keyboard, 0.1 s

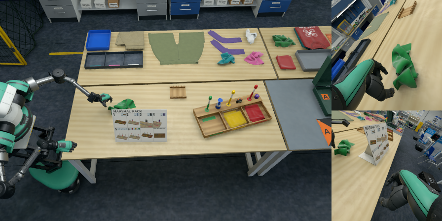R -665 1512 660, -1 97 26, 100 0 3, 24, tips 15 20 124, 15 74 125, 6 44 74, -10 40 66, -22 39 60. L -489 1634 1103, 0 100 -1, -59 -1 -81, 29, tips 15 -17 124, 15 -77 125, 6 -44 74, -10 -40 66, -21 -39 59. Base. Camera 1725, 0 84 53, 100 0 0

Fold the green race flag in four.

L> d1 x1
